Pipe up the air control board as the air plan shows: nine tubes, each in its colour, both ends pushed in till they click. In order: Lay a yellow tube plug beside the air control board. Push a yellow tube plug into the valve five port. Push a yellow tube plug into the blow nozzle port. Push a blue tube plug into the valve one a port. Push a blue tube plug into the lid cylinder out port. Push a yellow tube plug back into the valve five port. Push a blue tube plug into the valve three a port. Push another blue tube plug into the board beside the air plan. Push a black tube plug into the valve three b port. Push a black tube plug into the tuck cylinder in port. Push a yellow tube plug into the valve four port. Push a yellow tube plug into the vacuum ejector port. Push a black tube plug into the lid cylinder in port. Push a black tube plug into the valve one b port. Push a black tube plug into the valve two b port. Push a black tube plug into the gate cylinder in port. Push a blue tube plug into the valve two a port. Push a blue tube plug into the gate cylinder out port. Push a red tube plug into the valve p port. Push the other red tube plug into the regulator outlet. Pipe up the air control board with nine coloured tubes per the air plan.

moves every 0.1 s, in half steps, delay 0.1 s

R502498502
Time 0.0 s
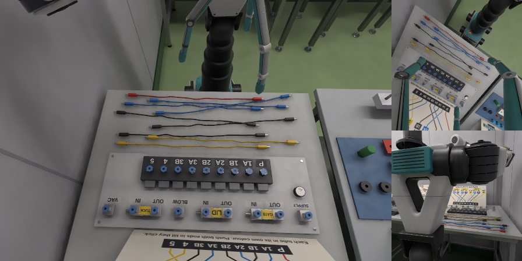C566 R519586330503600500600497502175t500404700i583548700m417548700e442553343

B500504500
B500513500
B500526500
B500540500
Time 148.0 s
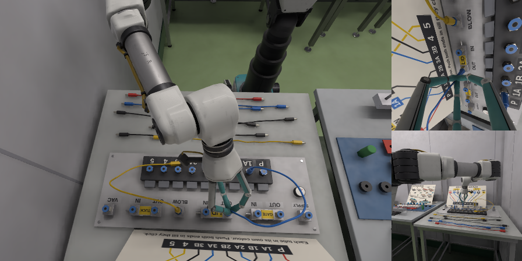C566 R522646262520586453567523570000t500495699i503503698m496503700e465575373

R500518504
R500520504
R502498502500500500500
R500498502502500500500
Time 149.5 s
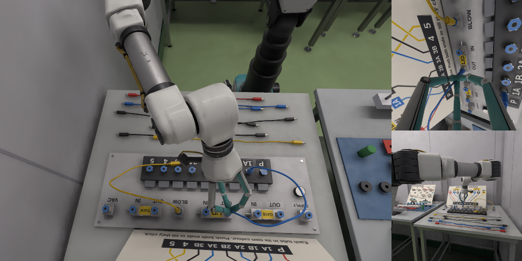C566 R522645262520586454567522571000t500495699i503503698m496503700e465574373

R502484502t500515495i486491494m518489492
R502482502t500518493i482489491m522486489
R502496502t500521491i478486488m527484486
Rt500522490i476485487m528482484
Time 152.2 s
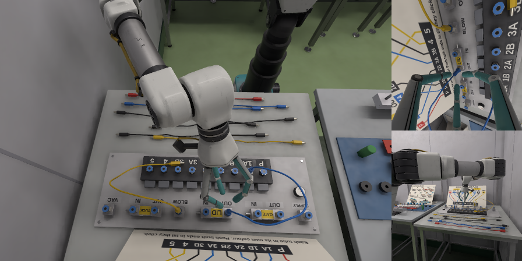C566 R520641269520586454567522570031t500478700i519511699m481511699e461573379

R496490514
R496488514
R498488516
R498490516
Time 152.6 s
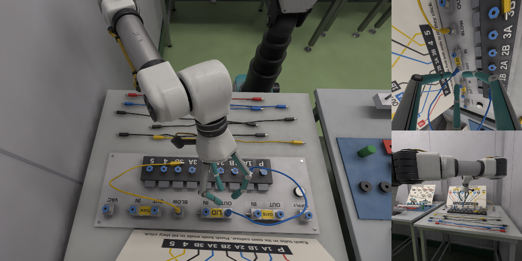C566 R519640270520586454567522570031t500478700i519511699m481511699e460573381

R499490512
R499492508
hold
hold
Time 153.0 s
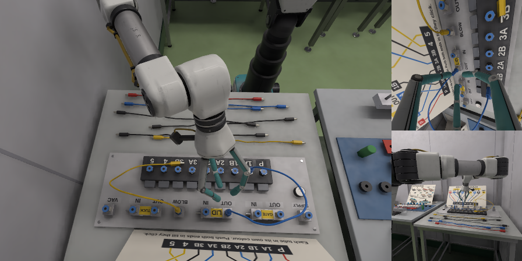C566 R519639272520586454567522570031t500478700i519511699m481511699e459573382

hold
R495490511502504498500
R487482523507510495500t500501500i499499500m501499500
R478470538511518489500t500505499i495497499m505497499
R470462549516524484500t500502500i499500500m501499500
R464460554518528480500t500504499i496498499m504498499
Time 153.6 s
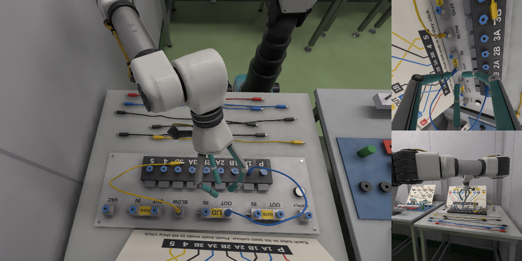C566 R517637275520587455571518568027t500480699i518510699m483510699e458572385

R461460556519530478500t500499501i501501501m499501501
R460464554521532478500i500500501m499500501
R458468550521532478500t500499501i501501501
R459476542521532478500
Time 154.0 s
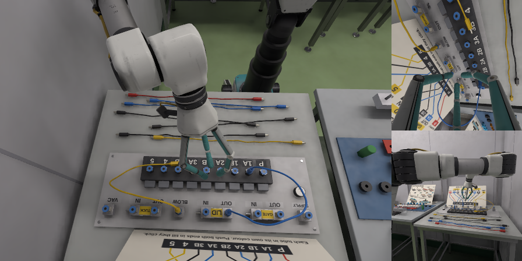C566 R509630285524589462584500554025t500481700i517510700m484510699e453571394

R458486535521532476500t500502500i499499500m501499500
R458492529521532476500t500501500
R459498525523532476500t500501500i498499500m502499500
R459502523521532478500m501500500
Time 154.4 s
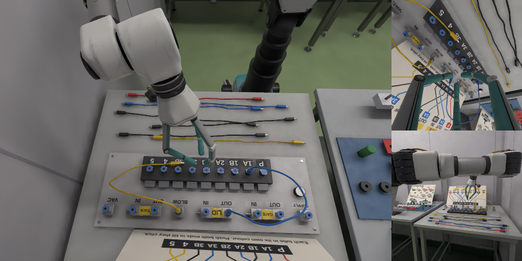C566 R502628291530590467592483536023t500482700i516509700m484509700e452572398

R459504523521532478500t500502500
R457506523521532478500t500501500m501500500
R457506521521532478500t500501500
R458510519521532478500i499499500m501499500
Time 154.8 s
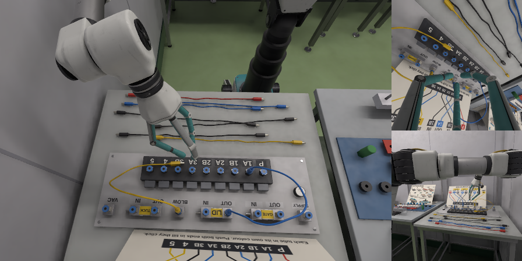C566 R496629294535589472593469518021t500484700i515509700m485509700e451573401

R460510517521532476500t500501500i498499500m502499500
R460514517521534476500t500505498i495497498m505497498
R458518515521534478500t500502500i499499500m501499500
R458520515521534478500
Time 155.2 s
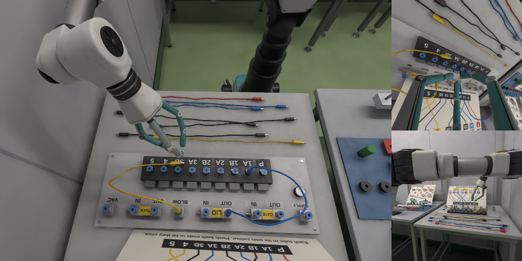C566 R490631297542587476590456496015t500486699i512507699m488507699e450574403

R458522515521532478500t500499501i500500501m499500501
R458524511521532478500
R459526509521532478500t500501500i499500500
R461532504519532478500m501500500
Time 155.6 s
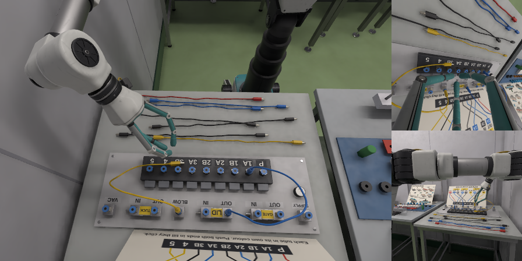C566 R482635300548585477580447474014t500486700i512507699m488507699e449575405

R462538500518530480500
R465554492516524482500e509512475
R470564484514520485500
R476564481509516491500
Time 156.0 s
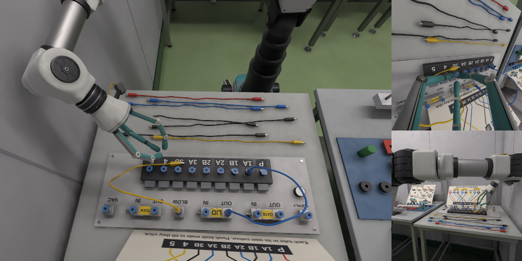C566 R476641300555581478567442454013t500487700i511507699m489507699e450577404

R484550484505512494500
R491530493502508496500
R496512498
hold
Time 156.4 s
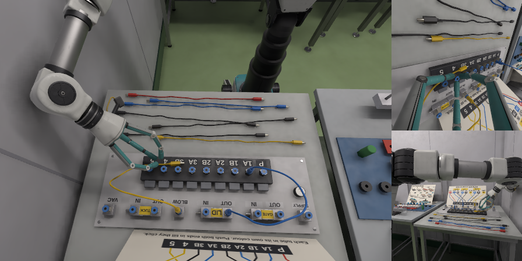C566 R472651296557579477560441447013t500487700i511507699m489507699e451580399

hold
hold
R504498502
R504504502
R504508502
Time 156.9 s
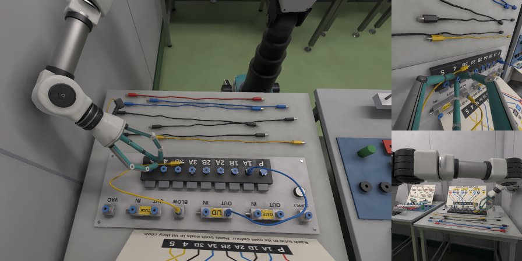C566 R472652296557579477560441446013t500487700i511507699m489507699e451580399

R504512502
R504512502
R504512502
R504512502
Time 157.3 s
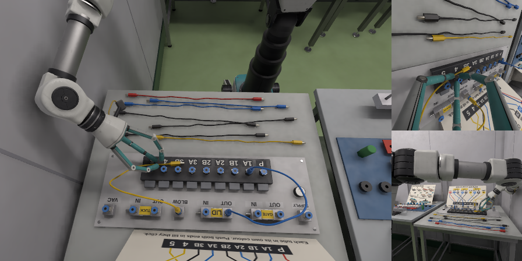C566 R473654296557579477560441447013t500487700i511507699m489507699e452580399

R502512502500500502500
R502512502
R502510502
R504508502
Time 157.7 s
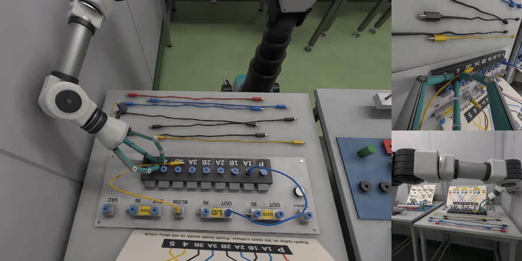C566 R473657296557579477561441447013t500487700i511507699m489507699e452581399

R504504502498500500500
hold
hold
R502496502t500498500
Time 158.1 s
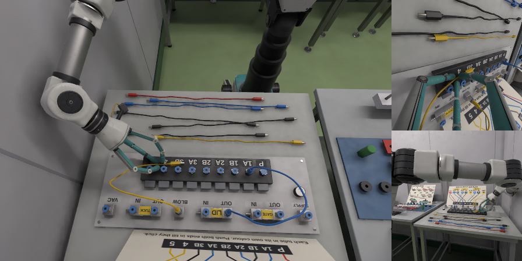C566 R473658296557579477560440447012t500489699i511507699m489507699e452581399

Rt500497500
Rt500497501
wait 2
Rt500497501
Rt500502500i497498500m503498500
Rt500504500i496497500m504498500
R504496502t500505500i496497500m504498500
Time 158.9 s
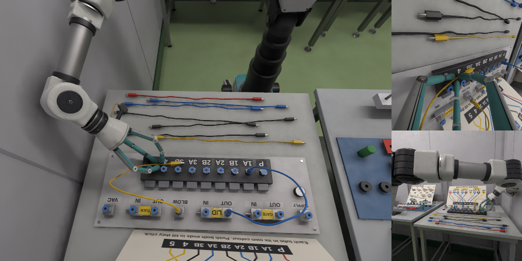C566 R473658296557579477560441447008t500490699i509505699m491505699e452581399

Rt500505500i496497500m504498500
Rt500505500i496498500m504497500
Rt500505500i496498500m504497500
Rt500506500i495497500m505496500
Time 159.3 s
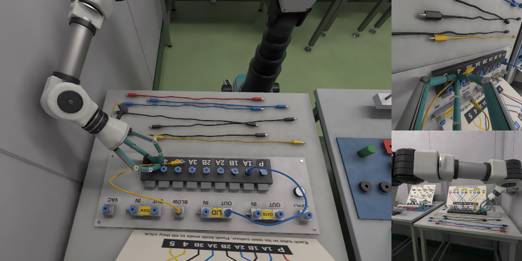C566 R473657296557579477560441447001t500493700i505503700m493505701e452581399

Rt500507499m506495499
Rt500508498i494496499m507494498
Rt500508497i493496497m508494496
Rt500513495i487492494m514490493
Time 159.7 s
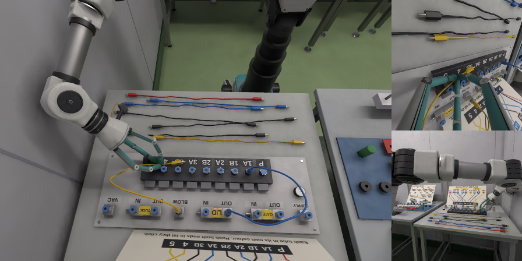C566 R473657296557579476560440447000t500494701i504503701m494505701e452581399

Rt500518492i481488490m521487490
Rt500519492i480487490m521486489
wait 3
R502496504
R501494508
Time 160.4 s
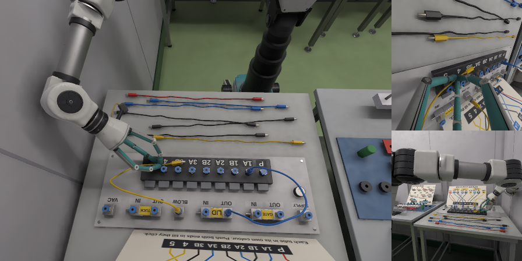C566 R473657296557579477560440447000t500495701i502503700m495505701e452581399

R503494512
R502494516500502500500
R504496519502510498500
R504496519504518496500
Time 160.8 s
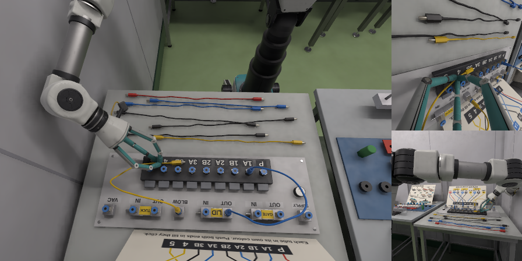C566 R473657298557579476560440447000t500495701i502503700m495505701e451581401

R504496519507524495500
R502496514507524493500
R503498512507524493500
R503498510507520495500
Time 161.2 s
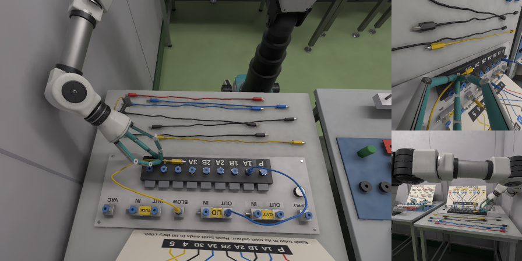C566 R473657300556578472551441437000t500495701i502503700m495505701e449580407

R503498508504516496500
R501498506502512496500
hold
hold
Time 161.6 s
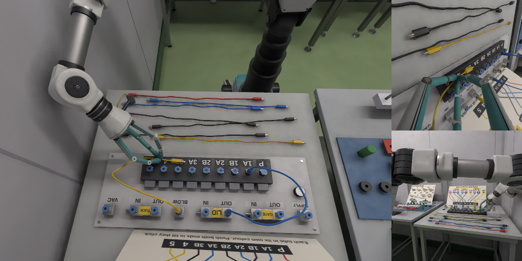C566 R473657301555577469544441432000t500495701i502503700m495505701e449579409

R504496502
hold
hold
hold
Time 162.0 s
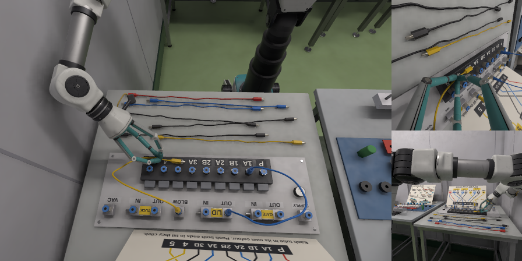C566 R473657301555577468542441431000t500495701i502503700m495505701e448579409

Ri482488491
Rt500512495i489492494m514490493
Rt500502497i500498497m503496496
Rt500495498i507502499m497500498
Rt500495499i507503500m496501499
Rt500496500i506502501
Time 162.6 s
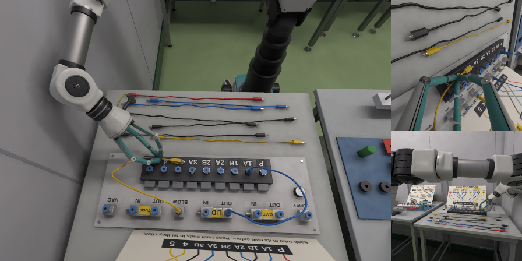C566 R473657301555577468542441431003t500491699i506504699m493505699e448579409

Ri502501500
hold
Rt500501500
R508498501502502500500
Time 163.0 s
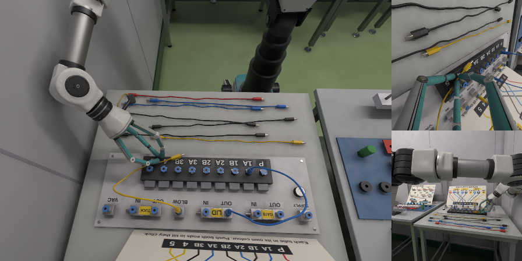C566 R473657301555577468542441431009t500489699i509505699m491506699e448579409

R512498501502506498500
R516496502502508498500
R516496502502508498500
R518496502502506498500
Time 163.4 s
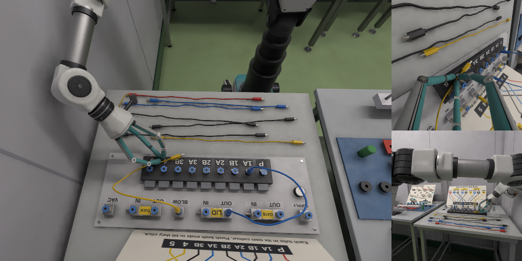C566 R474657301555577468540442429008t500490699i509505699m491506699e448579410

R518496502502506496500
R516498502502508496500
R516498504502508496500
R516498502502508496500
